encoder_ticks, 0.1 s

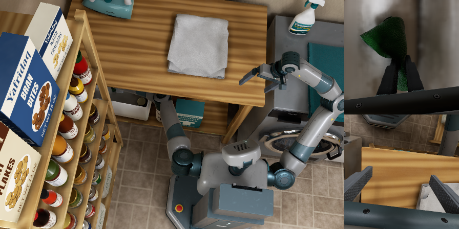R joints 125 26 -68 93 -49 103 -94, 438 -44 972, 0 31 -95, 0 95 31, 128. L joints 69 15 105 53 129 63 11, 694 683 289, 45 4 -89, 89 6 46, 16. Torso joints 272. Camera -327 325 2403, 37 0 -93, 12 -99 5
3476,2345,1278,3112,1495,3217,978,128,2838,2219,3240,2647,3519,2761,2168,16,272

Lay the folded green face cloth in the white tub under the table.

3476,2345,1278,3112,1495,3217,978,128,2815,2217,3222,2653,3443,2800,2213,9,272
